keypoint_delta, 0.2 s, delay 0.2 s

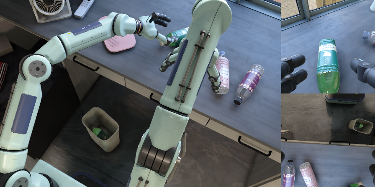R 172 768 457, 0 100 0, -88 0 48, 152, tips 0 -92 177, 15 90 178, -15 90 178. L 147 982 822, 80 50 32, 37 0 -93, 80, tips 0 52 176, 15 -51 178, -15 -50 178. Camera 1940, 1 89 45, 100 -1 0

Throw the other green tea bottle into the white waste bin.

R500500500 L509521507500500499501500499t500501500i500500500m500500500
